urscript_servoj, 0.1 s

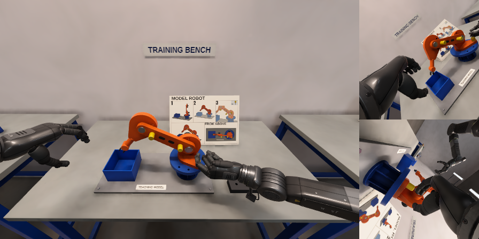R joints 76 65 -97 122 -119 -13 100, 473 -96 972, 91 42 -4, -42 91 -2, 31, tips 15 24 124, 23 69 125, 6 70 125, -10 40 66, -22 39 60. L joints 3 69 35 135 83 -68 13, 390 304 1086, 39 -18 -91, -82 39 -43, 60, tips 15 -9 124, 21 -84 125, 5 -84 125, -12 -85 121, -27 -87 109. Torso joints 257. Base. Head 0 29. Camera 118 0 1368, 84 0 -54, 0 -100 0
servoj([1.3337, 1.1381, -1.6988, 2.1219, -2.0783, -0.2288, 1.7467]) # right
rq_move(173) # right
set_thumb([0.015, 0.024, 0.124]) # right
set_index([0.023, 0.069, 0.125]) # right
set_middle([0.006, 0.070, 0.125]) # right
set_ring([-0.010, 0.040, 0.066]) # right
set_little([-0.022, 0.039, 0.060]) # right
servoj([0.0586, 1.2085, 0.6023, 2.3562, 1.4507, -1.1823, 0.2312]) # left
rq_move(95) # left
set_thumb([0.015, -0.009, 0.124]) # left
set_index([0.021, -0.084, 0.125]) # left
set_middle([0.005, -0.084, 0.125]) # left
set_ring([-0.012, -0.085, 0.121]) # left
set_little([-0.027, -0.087, 0.109]) # left
set_torso([0.257])
set_base([0.000, 0.000, 0.0000])
set_head([-0.0017, 0.5002])

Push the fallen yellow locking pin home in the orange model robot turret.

servoj([1.3360, 1.1353, -1.7125, 2.1104, -2.0904, -0.2406, 1.7553]) # right
set_middle([0.006, 0.069, 0.125]) # right
rq_move(96) # left
set_middle([0.004, -0.084, 0.125]) # left
set_little([-0.027, -0.086, 0.109]) # left
set_base([0.000, 0.000, 0.0001])
